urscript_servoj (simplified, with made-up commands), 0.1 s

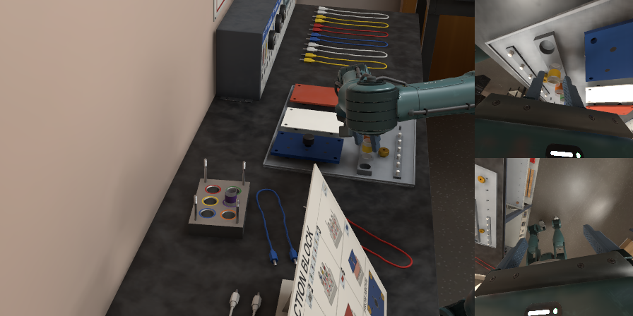R joints 107 40 -70 106 -67 115 -107, 382 -165 327, 0 0 -100, 0 -100 0, 110. L joints 56 96 -73 123 100 -56 138, 343 343 59, 18 -36 -91, 90 45 -1, 37. Torso joints 406. Base. Camera -882 1143 889, 79 -31 -52, -35 -94 2
right: servoj([1.8700, 0.7064, -1.2246, 1.8447, -1.1711, 2.0093, -1.8721])
right: rq_move(0)
left: servoj([0.9742, 1.6700, -1.2672, 2.1444, 1.7468, -0.9718, 2.4086])
left: rq_move(169)
set_torso([0.406])
set_base([0.000, 0.000, 0.0000])

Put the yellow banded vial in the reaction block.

left: servoj([0.9663, 1.6659, -1.2739, 2.1414, 1.7381, -0.9588, 2.4073])
set_base([0.000, 0.000, -0.0002])
